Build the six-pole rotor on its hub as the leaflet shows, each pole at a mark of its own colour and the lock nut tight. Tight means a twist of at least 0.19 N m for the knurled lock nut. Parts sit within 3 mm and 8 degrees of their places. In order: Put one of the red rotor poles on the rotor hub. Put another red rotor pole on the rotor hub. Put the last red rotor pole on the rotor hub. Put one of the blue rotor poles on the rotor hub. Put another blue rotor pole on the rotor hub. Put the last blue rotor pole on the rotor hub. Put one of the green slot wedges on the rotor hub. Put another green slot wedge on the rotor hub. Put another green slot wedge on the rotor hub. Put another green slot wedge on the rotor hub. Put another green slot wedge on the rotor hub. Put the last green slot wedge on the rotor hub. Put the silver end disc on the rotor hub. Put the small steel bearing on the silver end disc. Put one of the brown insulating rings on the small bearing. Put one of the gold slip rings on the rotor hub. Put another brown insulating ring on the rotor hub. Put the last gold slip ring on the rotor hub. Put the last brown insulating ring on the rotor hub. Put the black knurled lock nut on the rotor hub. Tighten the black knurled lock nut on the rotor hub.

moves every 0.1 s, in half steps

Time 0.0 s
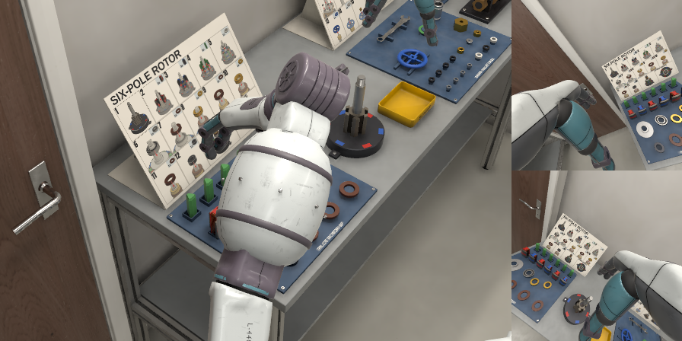C545 R576711563500600500414500551119t521487652i530630654m506630655e713672560 L498713468500600500586500449119t521513652i530370654m506370654e492717359

hold
R500502500 L500496500
R500504500e500494502 L500488500e503482494
Re502486502 L500476498e506468491
Re502476502 L502464498e506456489
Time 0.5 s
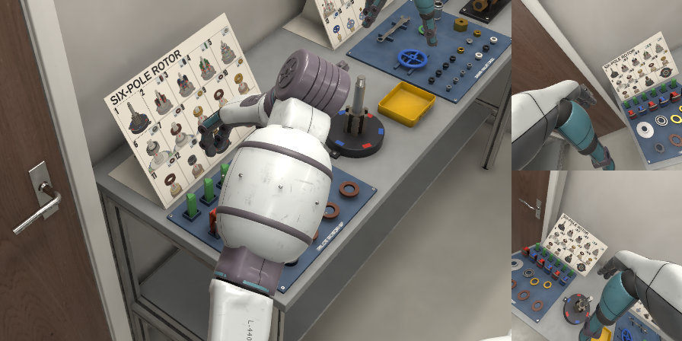C545 R576711563500600500414500551119t521487652i530630654m506630655e713671560 L498711468500600500586500449119t521513652i530370654m506370654e493714358

Re502472502 L502464498e508456491
Re504470503 L502460500e508452491
Re502470502 L500464500e508454491
R500500500e502472502 L500470502e508460491
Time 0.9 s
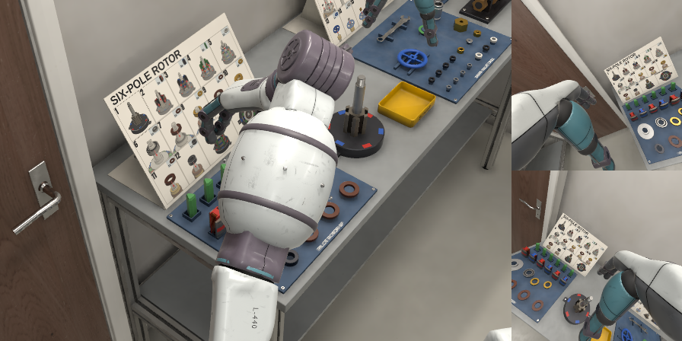C545 R576711563500600500414500551119t521487652i530630654m506630655e714665560 L498703467500600500586500449119t521514652i530370654m506370654e494704357

Re502478500 L498480502e505472493
R500496500 L498488502e503482492
R500500500 L498498500e501498496
Le500500500
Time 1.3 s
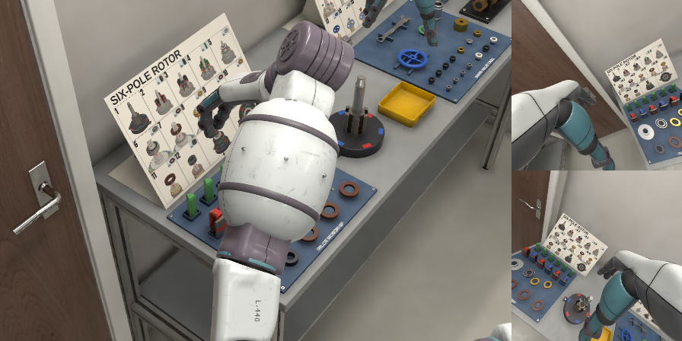C545 R576711563500600500414500551119t521487652i530630654m506630655e714661560 L498700467500600500586500449119t521514652i530370654m506370654e495700356

R500500500 L500500500
hold
hold
hold
R500500502 L500500500
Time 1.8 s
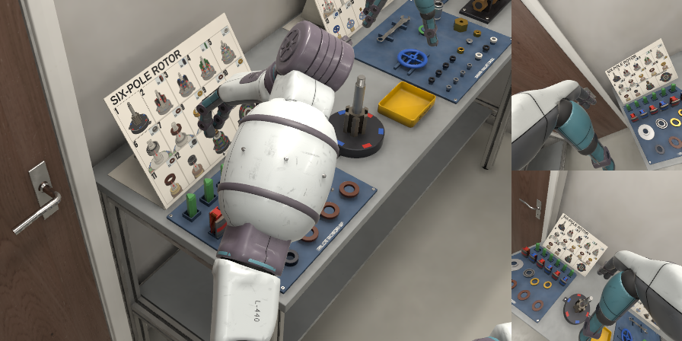C545 R576711563500600500414500551119t521487652i530630654m506630655e714661560 L498700467500600500586500449119t521514652i530370654m506370654e495701356

R501500504500502500500
R503500507498504502500
R507500509496506501500
R510500512495506503500
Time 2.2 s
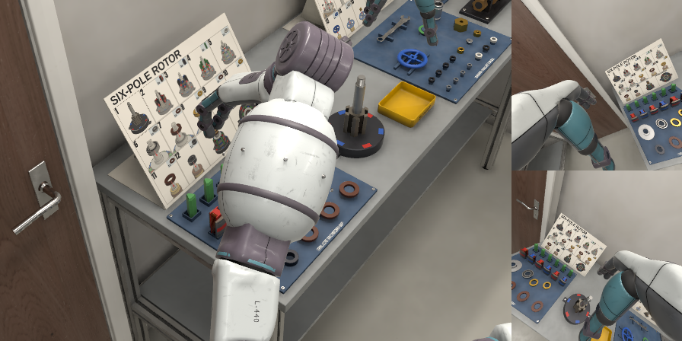C545 R576711564499600499415500553119t521487652i530630654m506630655e715663560 L498700467500600500586500449119t521513652i530370654m506370654e495701356

R512500516495508503500e512512500
R511502518493510503500e512512500
R513502520491512503500e512512500
R515506523491512503500e516522503
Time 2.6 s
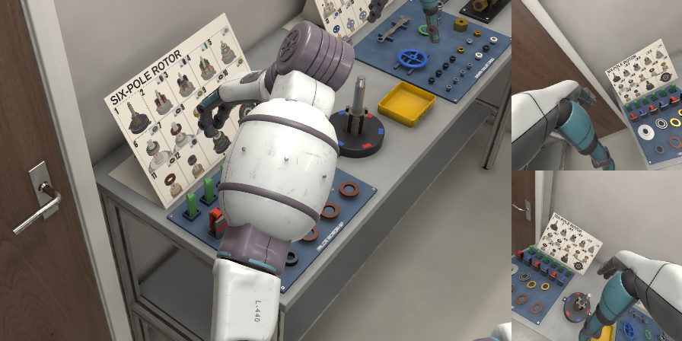C545 R579711568497600494419501559119t521487652i530630654m506630655e717666561 L498700467500600500586500449119t521513652i530370654m506370654e495701356

R516504527491514505500e518524501
R518508527489516504500e518528503
R519508530487518506500e518530503
R519510530485518506500e518532503
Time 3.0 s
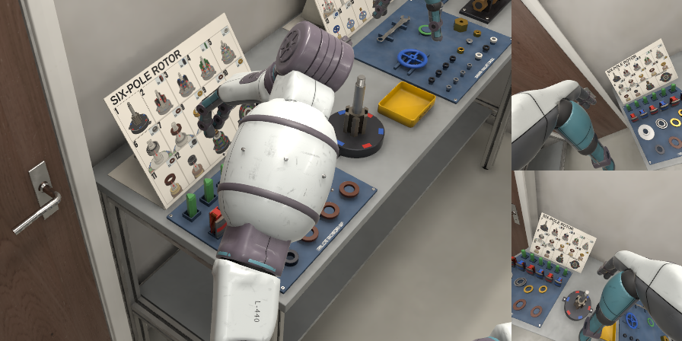C545 R582713573492599487426503567119t521487652i530630654m506630655e721672561 L498700468500600500586500449119t521513652i530370654m506370654e495700356

R519512530485518506500e518536503
R519516532485520506500
R517516531483520505500
R517520531481520505500e511542506
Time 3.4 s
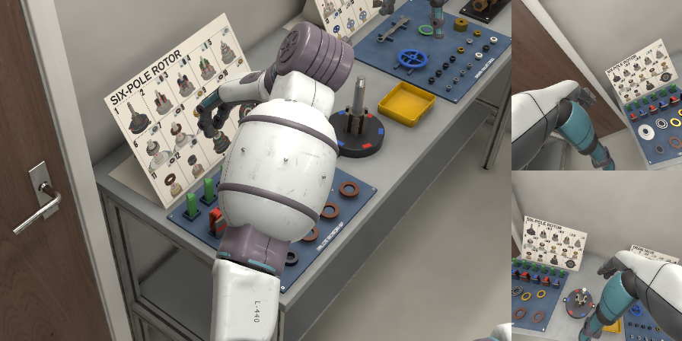C545 R585715579486596477435509576119t521487652i530630654m506630655e724681563 L498700467500600500586500449119t521513652i530370654m506370654e495701356

R516522529481520505500
R512524528481522505500
R508528526479522505500
R506532523477522504500e500552510
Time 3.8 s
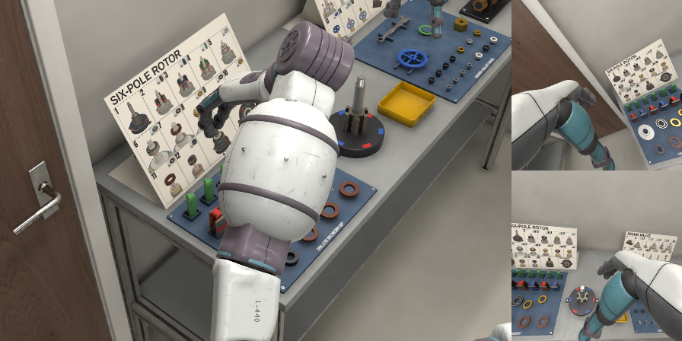C545 R587720584478591466446518582119t521487652i530630654m506630655e726690564 L498700467500600500586500449119t521514652i530370654m506370654e495701356

R502534523477520504500e498558512
R497536520475520504500e494560513
R491538517475520502500e488556514
R486538512475518502500e483562517
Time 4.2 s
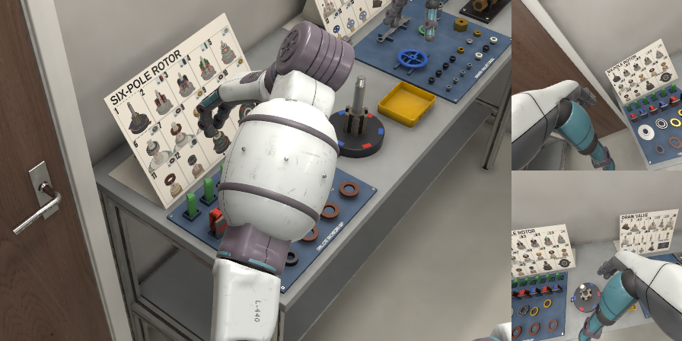C545 R587726587470584454458531585119t521487652i530630654m506630655e725701567 L498700468500600500586500449119t521513652i530370654m506370654e495700356

R481540507475516502500
R473538504473516502500e470562519
R469542501474516500500e462558520
R462538498474516498500e458556520
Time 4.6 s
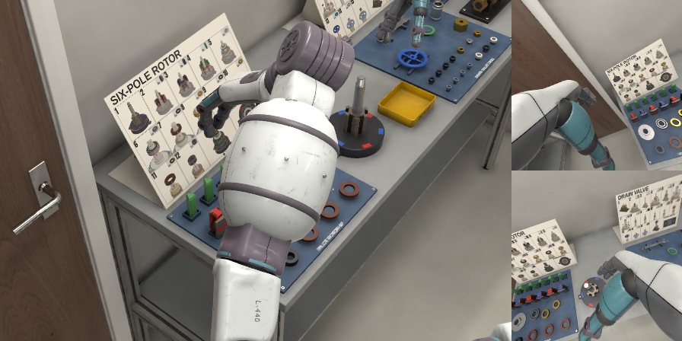C545 R581734588463574444467546582119t521487652i530630654m506630655e719713570 L498700467500600500586500449119t521514652i530370654m506370654e495700355

R457538493476514496500e450554520
R449534488476512496500e446550520
R446534483477512494500e444542519
R441530478477510494500e436536520
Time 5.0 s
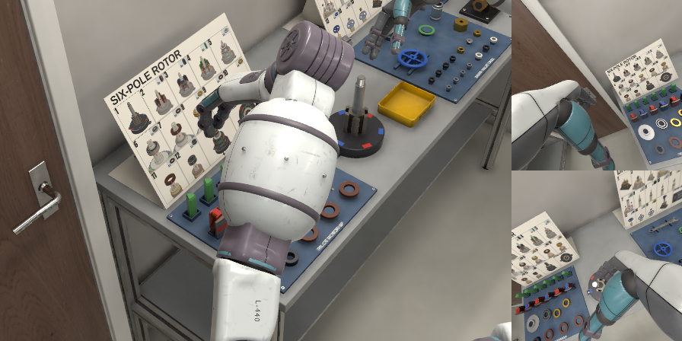C545 R572741585460565435476561576119t521487652i530630654m506630655e709723574 L498700468500600500586500449119t521513652i530370654m506370654e495700356

R437524474479510493500e432530519
R434522471481508491500e428524519
R432520469484508489500e424518518
R429516464486508490500e420510517
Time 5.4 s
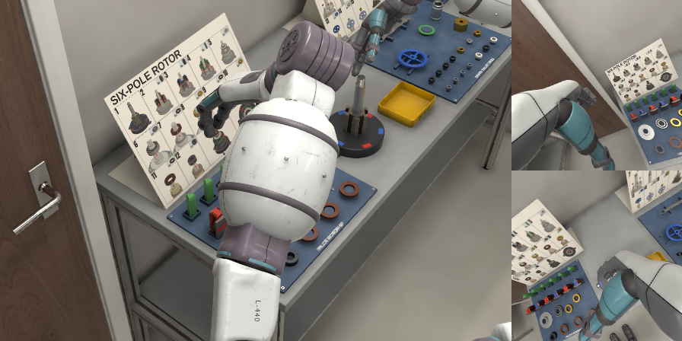C545 R559745579460558429484572568119t521487652i530630654m506630655e694728577 L498700468500600500586500449119t521514652i530370654m506370654e495700356

R429510462488508488500e420504515
R430508460488506486500e419500513
R430504458490506484500e413490512
R430502456492506485500e413482510
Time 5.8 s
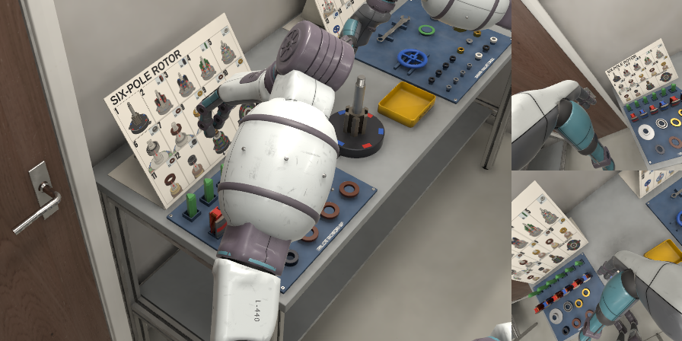C545 R545747571462555426495579562119t521487652i530630654m506630655e678728580 L498700468500600500586500449119t521514652i530370654m506370654e495700356

R434498455497506483500e418478507
R438498455499506482500e416472505
R440494456501506482500e416466503
R444494456503508480500e421462499
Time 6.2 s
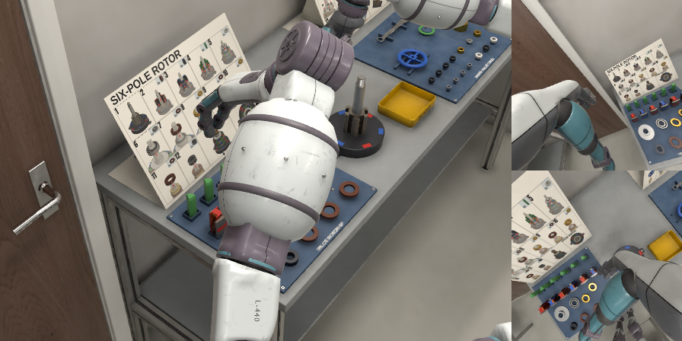C545 R533747562466559427507580560119t521486652i530630654m506630655e661723581 L498700468500600500586500449119t521514652i530370654m506370654e495700356

R450492459505508481500e426460496
R454490462509508479500e424450494
R459492467511510480500e426448492
R462488470513510480500e433446489
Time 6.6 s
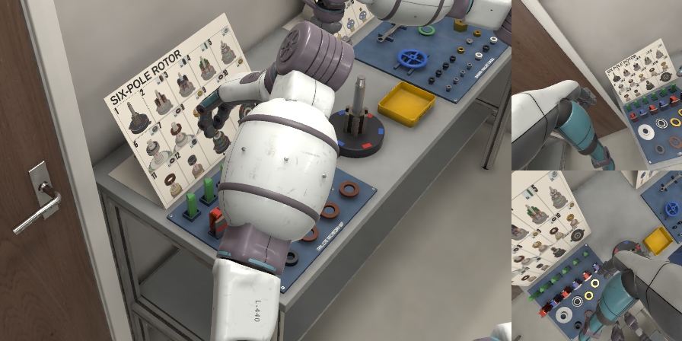C545 R523745555470567432522574563119t521486652i530630654m506630655e646714580 L498700468500600500586500449119t521513652i530370654m506370654e495701356

R466484474513512482500e437442486
R470482475515512482500e440440484
R475484480517512483500e444442483
R478484484519512483500e447438479
